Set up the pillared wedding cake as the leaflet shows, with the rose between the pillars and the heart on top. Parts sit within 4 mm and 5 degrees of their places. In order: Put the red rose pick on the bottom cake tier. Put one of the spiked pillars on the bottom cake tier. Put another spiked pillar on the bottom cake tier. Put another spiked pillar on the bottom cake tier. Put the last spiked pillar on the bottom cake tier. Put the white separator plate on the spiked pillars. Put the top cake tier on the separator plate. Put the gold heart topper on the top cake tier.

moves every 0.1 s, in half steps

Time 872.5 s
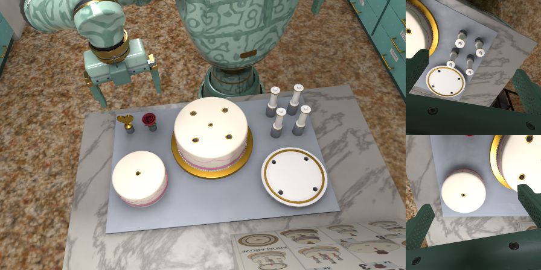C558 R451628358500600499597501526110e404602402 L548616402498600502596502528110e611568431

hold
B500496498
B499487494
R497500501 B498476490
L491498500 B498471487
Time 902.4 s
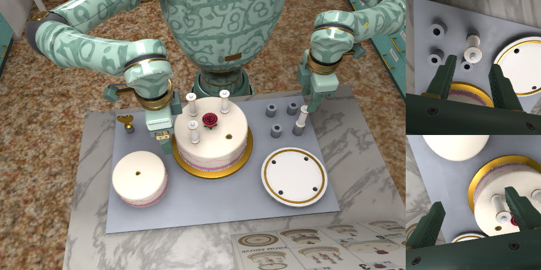C558 R470643340501600499487501599080e412603382 L556657369502600502506502400044e612622416

L502522501497498501500
L501542503
L501550503
L502540501
L501528503
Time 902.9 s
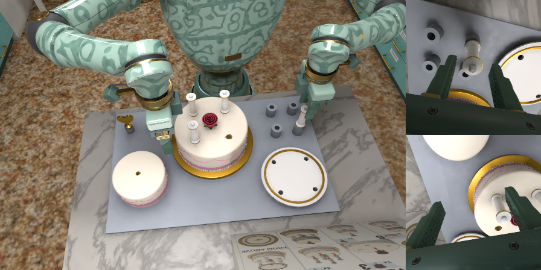C558 R471643340501600499487501599080e412603382 L557666369502600501507501400044e613629418

L501514503
L499506502
Le497512501
hold
hold
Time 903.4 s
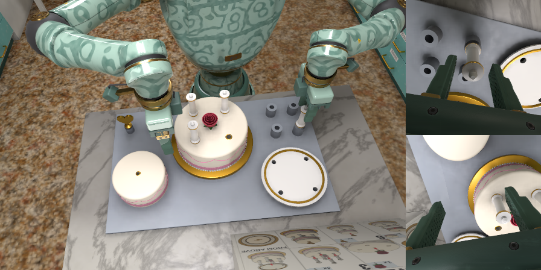C558 R470643340501600499487501599080e412604382 L557668370502600501507501400044e612632418

hold
L500498500500500500472
hold
hold
hold
L499488502
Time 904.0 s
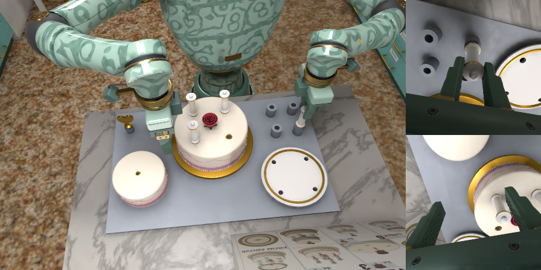C558 R470643340501600499487501599080e412603382 L557668369502600501507501400025e612632418

L499468502
L499442502
L497418501
L488406497
L473402492
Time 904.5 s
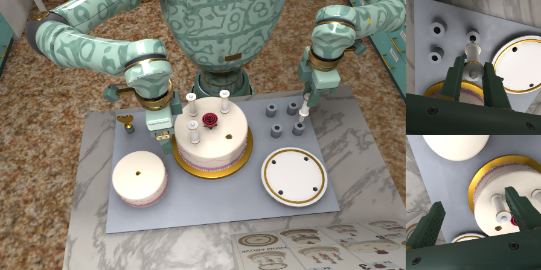C558 R471643340501600499487501599080e412603382 L556653369502600501507501400025e612618416

L454410485e456426472
L437424479e439438469
L423440475e425450467
L414456475e416462467
L406470474e408474470
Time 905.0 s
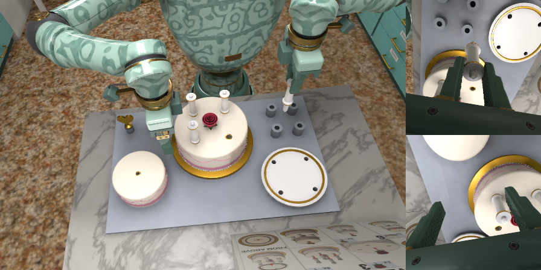C558 R470643340501600499487501599080e412604382 L539634364502600502507502400025e596602408

L403484472e404482475
L399494470e394494477
L398504468
L407514467
L420522473
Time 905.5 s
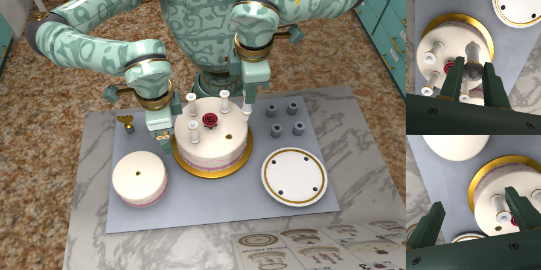C558 R470644340501600499487501599080e413604382 L514633356502600502507502400025e568600403

L442528482
L469530490
L489526495
hold
hold
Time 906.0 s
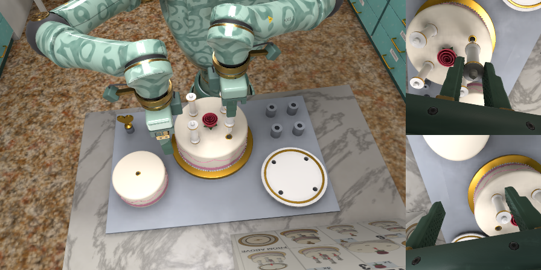C558 R471643340501600499487501599080e412604382 L506639353502600501507501400025e559604403

hold
L498516504
L497534505498500499500
L498546504
L499548502
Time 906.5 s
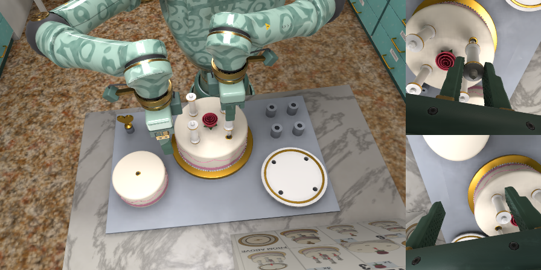C558 R470643340501600499487501599080e412604382 L505645353502600500507500400025e560608403

L500546500
L502542501
L499530502
L499518502
L499508502
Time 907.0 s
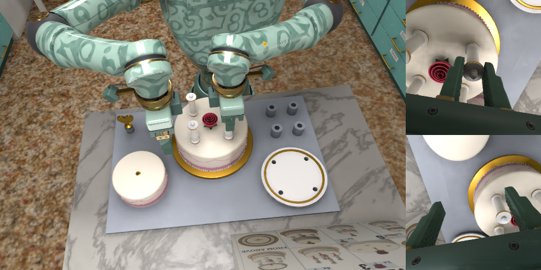C558 R470643340501600499487501599080e412604382 L505655353502600500507500400025e561615402

hold
hold
hold
L499498502500500500519
hold
hold
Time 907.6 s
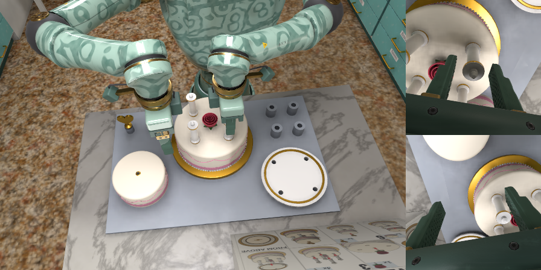C558 R470643340501600499487501599080e412604382 L505655353502600501507500400044e561615402

hold
R513502500 L502486501
R536506495 L504462500
R563508488 L524448496500498500500
R588508482 L557450487
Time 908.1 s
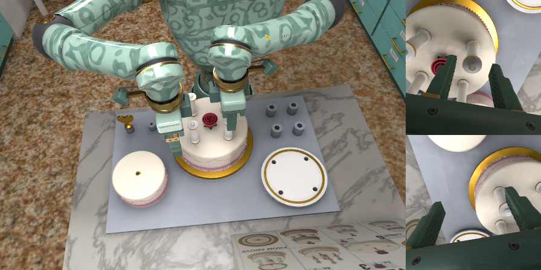C558 R477645339501600500487500599080e418604379 L507649353502600500507500400044e562611402

R602508480 L586468481500496500500
R608508482 L604492476
R605512483 L607514475503496499500e570524506
R605522483 L605526474
R601536483 L600536474500496500536
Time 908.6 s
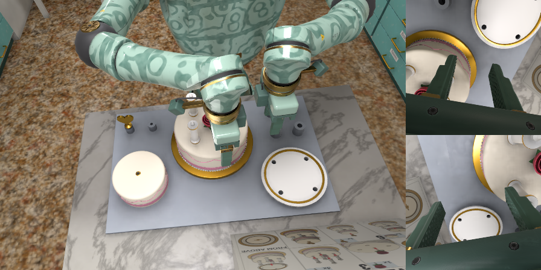C558 R504648334500600500487500599080e443604372 L532648346502600501510501401044e579612403

R594552484 L600542476500496500500
R578570488 L597548477
R562588491 L593554477501496498500
R540594495 L586562476
R524592496 L582570477498496499500
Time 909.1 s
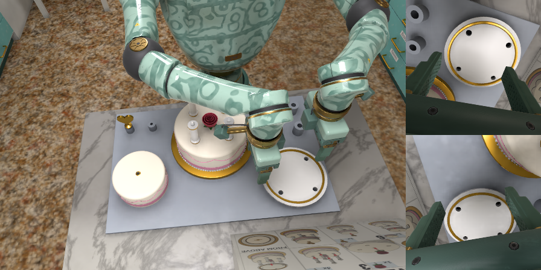C558 R522667331500600500487500599080e463616372 L557661340502600502513502401080e591622406

R512576497 L569574480
R505556498 L555574486500498500500
R501534498 L537566491
R500514500 L521552497
L507532499
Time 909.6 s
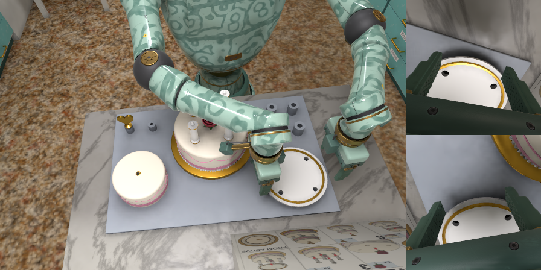C558 R524681330501600500487501599080e465623373 L570679336502600503515502401080e593632408

hold
hold
hold
L500500500
hold
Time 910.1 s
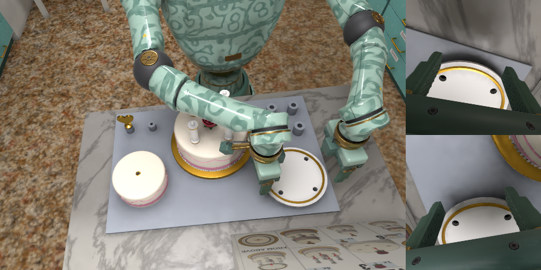C558 R524680330501600499487501599080e465623373 L571681336502600502515502401080e593633408

hold
R501514498 L501510503
R504530497501500498500 L502524501500498500500
R505538498 L502534501
R504534500 L497532501
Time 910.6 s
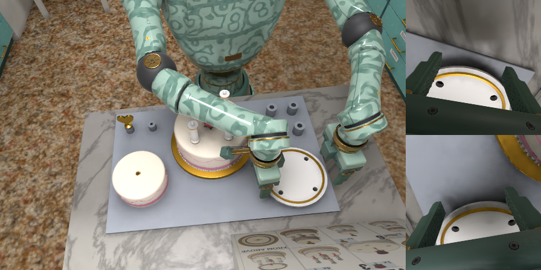C558 R525686329502600500487500599080e467626373 L571686336502600502515502401080e592635409

R508524502 L495524502
R510514502 L491514500498500499500
R512508503 L487508499
R514504504 L485506499
R510500502 L488502501
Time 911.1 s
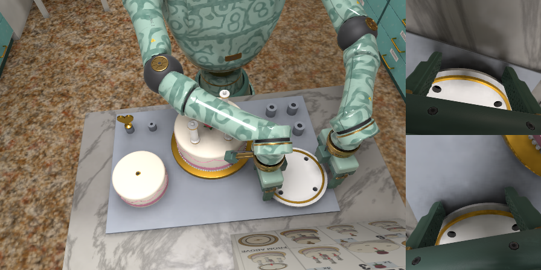C558 R528690330502600500487500599080e470629375 L568690336502600502515501401080e590637409

R506496501 L493498501
R505486503 L493486501
R505470503 L492468503
R506446505 L492442503
R506422505 L492422503
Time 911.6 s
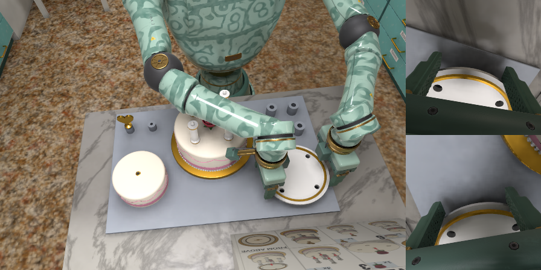C558 R528685330501600500487500599080e470626374 L568684336503600502516501401080e591634408

R507400503 L490402502
R505388503501500498500 L488392501
R494386508 L481388507
R478388518 L469390514
R457400531 L448402526
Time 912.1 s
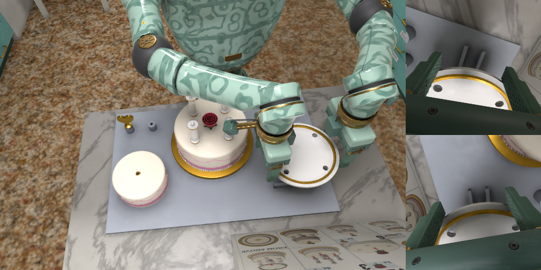C558 R525658331501600499487501599080e466612372 L566658337503600501516501401080e593621406

R440414538 L429414537
R425432546 L413434548
R418448552 L404448554
R412464556 L398462558
R408476559 L397470560
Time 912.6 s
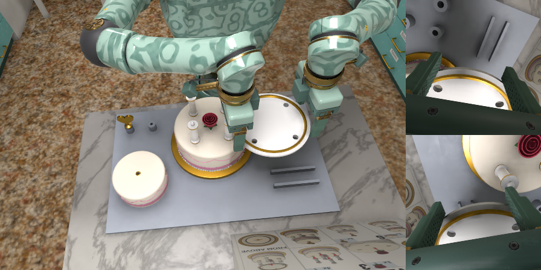C558 R506642342501600499487502599080e441602373 L546643348504600501517500401080e591609406

R406486559 L394480561
R403492560 L397488560
R409500557 L403500556
R418506552 L412508551
R435516544 L426516540e462514491
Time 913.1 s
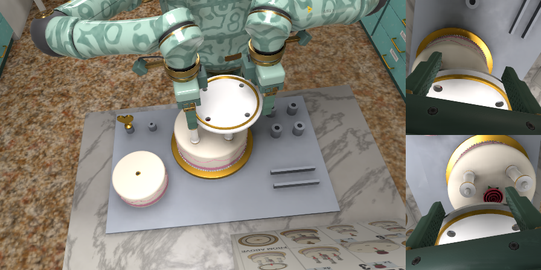C558 R481642356502600499487501599080e415601381 L522641362503600501516500401080e582604404

R451522534 L442522530
R472526522 L462526520
R490522513 L480522510
R500514509 L490514506
hold
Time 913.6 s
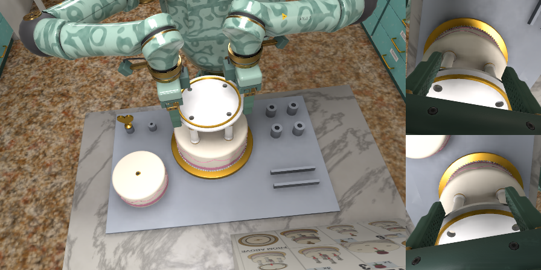C558 R474648361501600499487501599080e407605386 L514647367503600502516501401080e578609403

hold
hold
R505502503501498498500 L494502504
R508508502 L496508505499498502500
R508512502501498498500 L496514505
R505516503 L496516505
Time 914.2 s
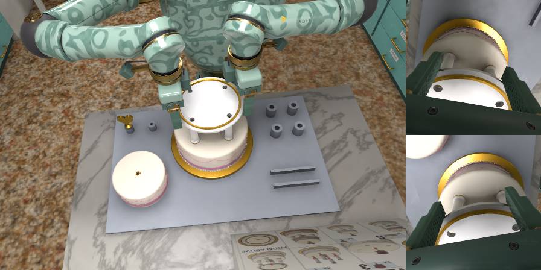C558 R474649360501600499486501599080e407607385 L514649367503600502517501401080e578610403

R505514504 L494514504
R503510504 L494512504
R505506503
R505502503
hold
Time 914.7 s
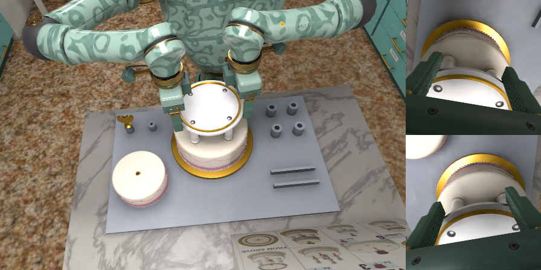C558 R474652360501600500486500599080e407608385 L514652367503600502517501402080e578612403

hold
R501500503 L496498503
R499500502 L501498503
R493500501 L507498503
R487496499500500500500 L514496504
R485484499 L515486505
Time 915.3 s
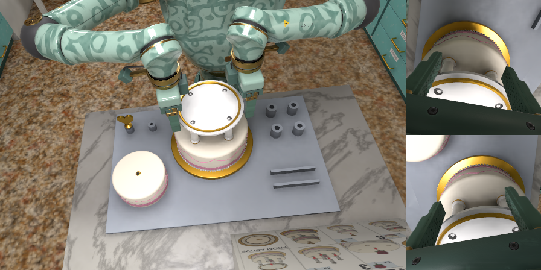C558 R472652360501600500486500599080e405608386 L516652368502600501517501401080e580612403

R487472500 L514474504
R491462500 L507462503
R496456500 L502458501
R498462499 L500462500
R500474500 L502472501
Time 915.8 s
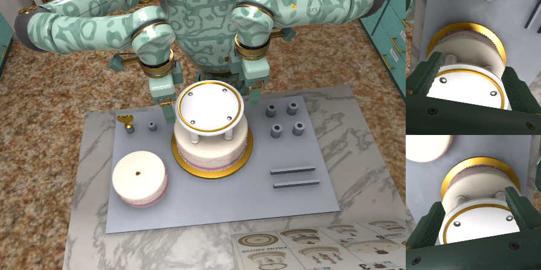C558 R470642360502600500486500599080e405603387 L517643368502600501517501401080e581605404

R502486501
L502496501
hold
R499500502
B500499499
B499493496
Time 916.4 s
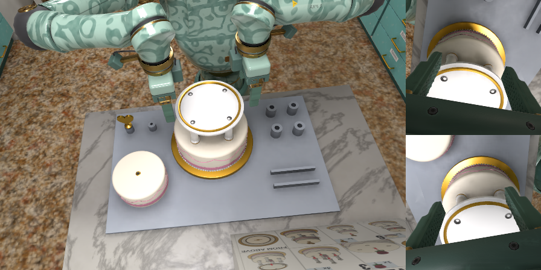C558 R470641360501600500486500599080e405602387 L518642368502600502516501401080e581604404

B498483489
B497472481
L491498500 B495463475
B494458472
B494458471
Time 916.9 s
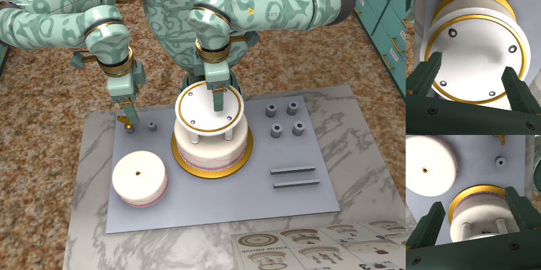C558 R446642361501600500493500600080e383602393 L494642365502600501510501400080e560604397

B495461473
B496468478
B497478485
B499489493
hold
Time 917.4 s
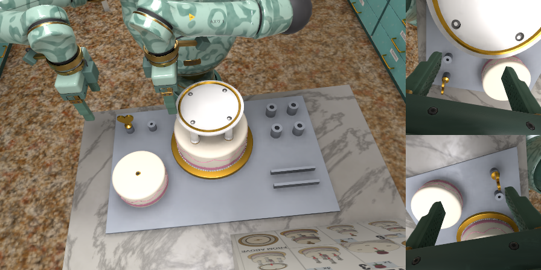C558 R424642364502600500500500600080e363602400 L472641365503600501503501400080e540604392

hold
hold
hold
hold
hold
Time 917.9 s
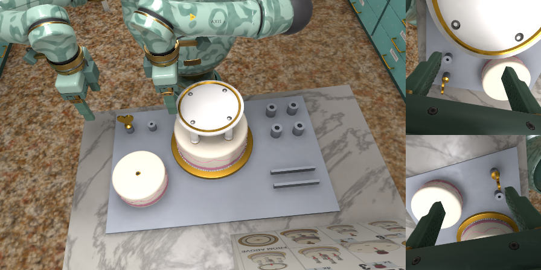C558 R424641364501600500500500600080e363602400 L472641365503600501503501400080e540604392

R506502469501486498520 L495500491498486504520
R508506435502470496500 L487504481497472505500
R516524406503456495500 L476524471496456509500
R522542391503446493500 L470546466492446512500
R530560390503440493500 L463562465492440512500
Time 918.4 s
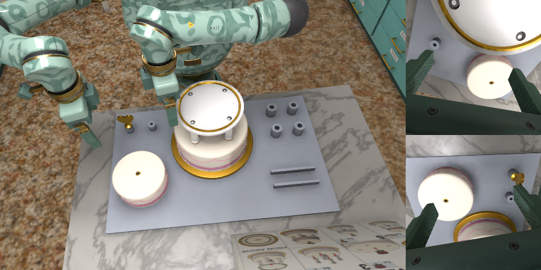C558 R428646346505600503471498596100e372609391 L469646359497600498532499405100e538606391

R532568398503438493500 L459568465492440512500
R534576410502436492500 L454572465491438514500
R533578420502438492500 L456572466491440514500
R532574438502444492500 L462570464493444514500
R527566451501454494500 L469564468495454511500
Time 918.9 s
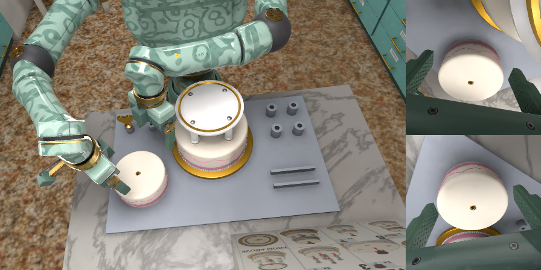C558 R437665323508599512426498567100e395623380 L460664350490599489575500434100e530616391

R517554468497472496500 L482554476495472506500
R506540483 L493540486
R501520494 L498522495
hold
R500500500500500500500
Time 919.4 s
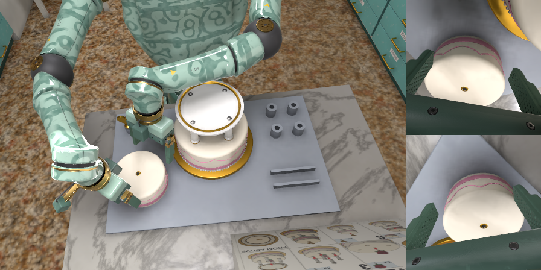C558 R440674319508599512418500557100e403628379 L458673346489598485583501444100e527622392

hold
hold
R498518504 L499520502
R497538507498502499500 L499540502
R497550507 L499552502
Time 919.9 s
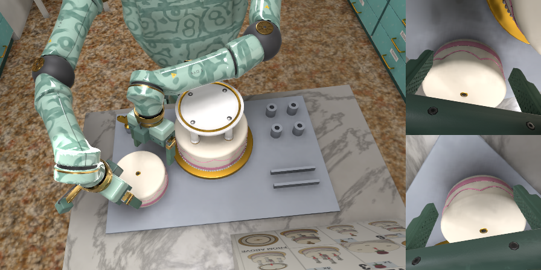C558 R439678319508599512418500558100e402630379 L458677346489598485583501444100e527624392

R499548506 L497548501
R503536508 L496536498
R505524509 L494524495
R505512513 L492514489
R506506516 L490508489
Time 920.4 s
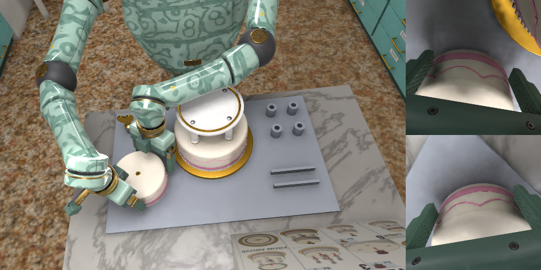C558 R440686321509599512418500558100e401636381 L457686345489598485583501444100e524629393

R507502514 L493502488
R509500513 L494498489
R511490514 L495488487
R511474514 L495472487
R514446513 L497442488
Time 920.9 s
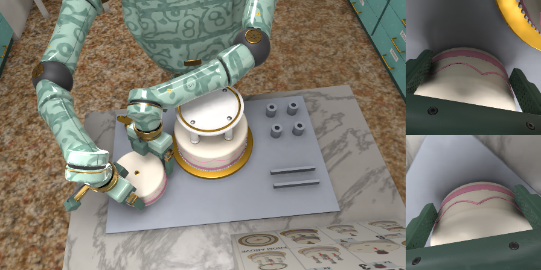C558 R439684321507599510419500559102e398635381 L456685344490599488583502444102e522628394

R513420515 L501416489
R513400515 L501396489
R513388515 L503384488
R521384521 L510380494
R536388528 L518382500
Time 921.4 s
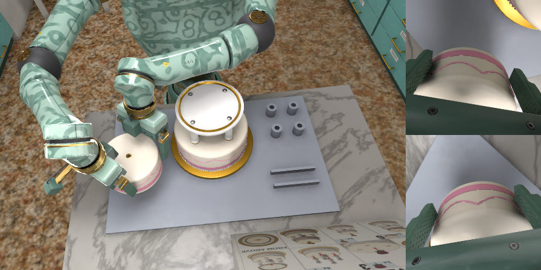C558 R440660322507599510420500560102e398621379 L456661344490599488582501443102e523615392

R553398538 L535388510
R569406550 L552394522
R585420560 L564408532
R593432566 L571424538
R599444571 L577436543
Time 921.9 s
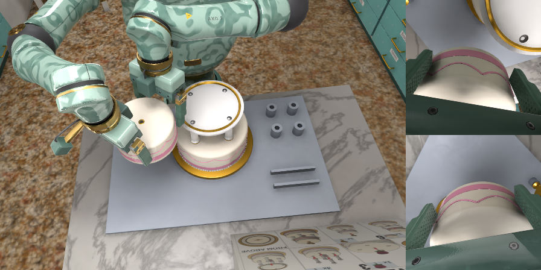C558 R454638331506599509420499559102e403605378 L471638353491599487583501444102e540600392

R600454574 L582450547
R604466575 L586466552
R604476575 L590478553
R601490572 L585490553e596508530
R592502568 L575500548e587512532
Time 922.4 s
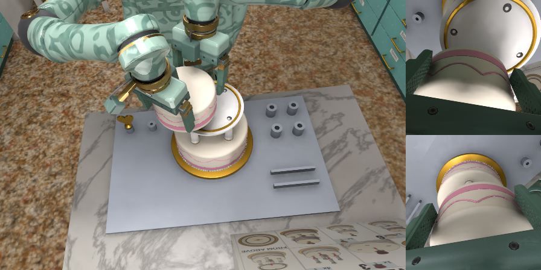C558 R477632346506599510419499559103e414598378 L494632368490599486583500444102e565595399

R575518557 L556516540e571522527
R557526544 L538526527
R536530532 L519528511
R520524523 L504522500
R514512518 L497510496
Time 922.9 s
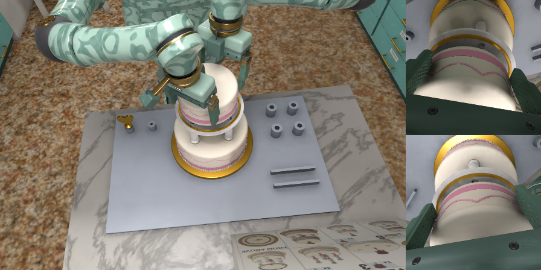C558 R488639353506599510419499559103e419603377 L504639375490599487583501444102e577599403

hold
hold
hold
R511496514 L494498493
R511500514 L495502491
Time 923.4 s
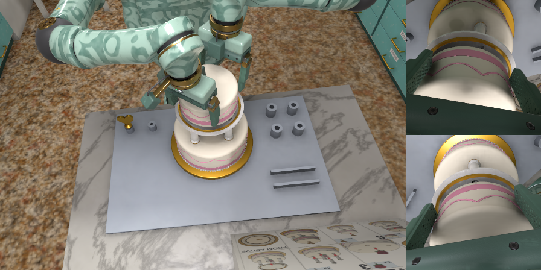C558 R488640353506599510419499559103e419603377 L504640375490599487583501444102e577600403

R513506515 L497506492
R513510515 L497508492
R511508514 L497508492
R508504515 L495504491
R508502515
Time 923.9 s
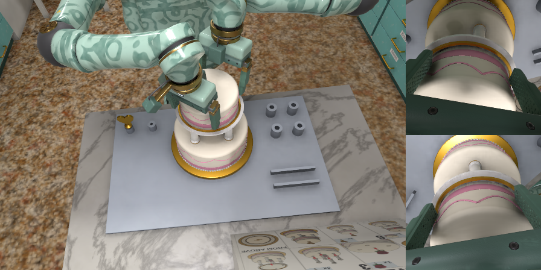C558 R488642353507599510419500559103e419605377 L504643375491599487583500444102e577602403

L495498491
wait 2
R508502511 L497498496
R505502504 L502498501
R501500498 L506498507
R494500490 L510496516
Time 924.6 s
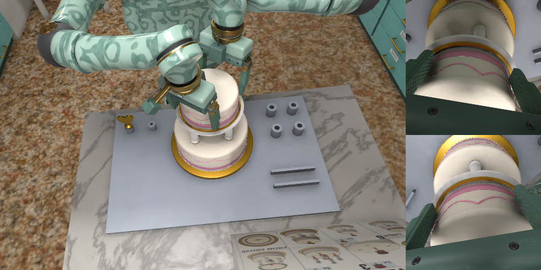C558 R488642352508599511419500558101e419606377 L505643375489598486583501444100e578603403

R476496480502504496500 L521490530502500501500
R458496476502514496500 L537484539505500498500
R433504493501526498500 L563476541510500494500
R413516512501536498500e397518511 L589472535513500491500
R406524531502542496500e382524520 L605474525516500490500e561492562
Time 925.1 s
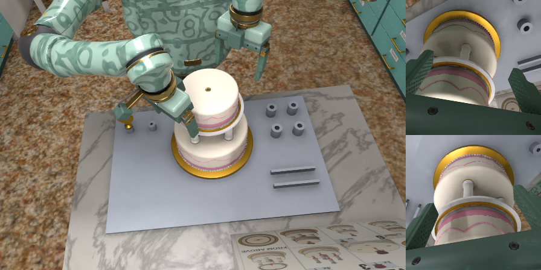C558 R475644350512599510430501571100e405608378 L518638384492599491583502444100e589598412

R409530543504542495500e385524528 L608478511516500490500
R413534549504542497500e390522537 L601482501516500490500
R417534549504542497460 L590482496513500491500
R420534553504542497460 L569484499508500493500
R422540558506542496460 L549488503
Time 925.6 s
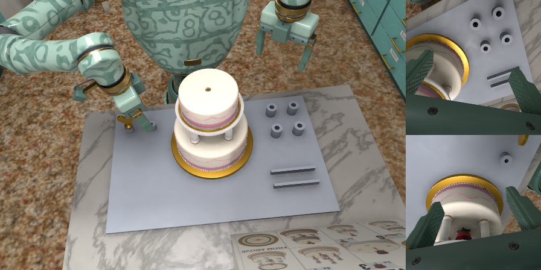C558 R451653361519598506461502592067e376614388 L541634384499600502583502444100e600598425

R424546559506542496467 L528494502
R425550555504540497500
R432550550503536499500
R445546541503526499500 L499498502
R462540529503514499500
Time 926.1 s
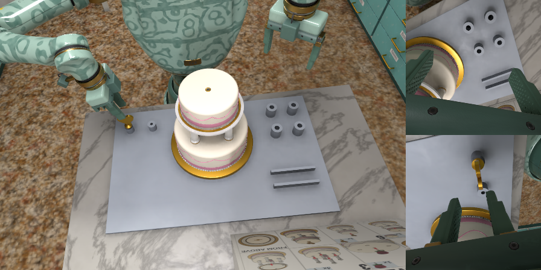C558 R433665375523597501494501600034e356620406 L545633385500600502583502444100e602598427

R478532518
R489518508
R498506504
hold
hold
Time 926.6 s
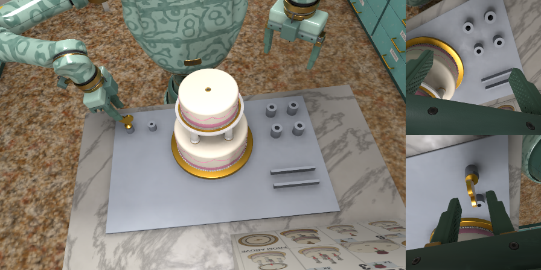C558 R430670377524597501496500600034e354621410 L545633385500600502583502444100e602598427

R506520501502502501500
R513542500
R515550501
R513542501
R508526502
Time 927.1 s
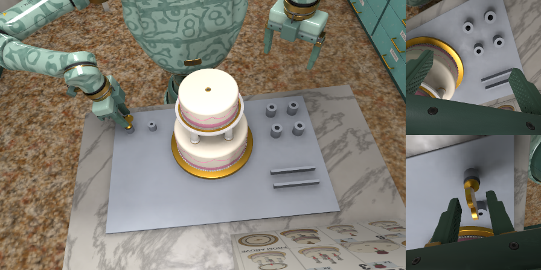C558 R433679377523597502496499600034e356625408 L545633384500600502583502444100e601598427

R504514500
R500506500
hold
hold
R502498501500500500466
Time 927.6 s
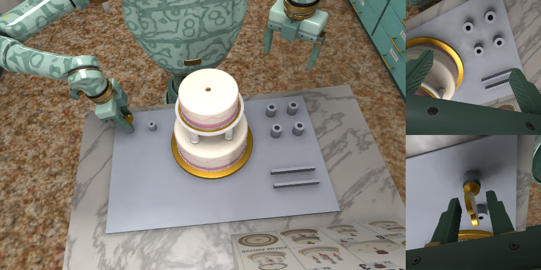C558 R433681377523597502496499600034e356627408 L545633385500600502583502444100e601598427

hold
R500500500
hold
R499496502
R499480502
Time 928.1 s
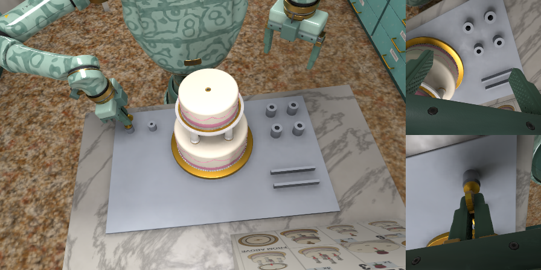C558 R433680377523597502496499600005e356626408 L545633384500600502583502444100e601598427

R500456500
R499426497
R504406497
R518396495
R534398494
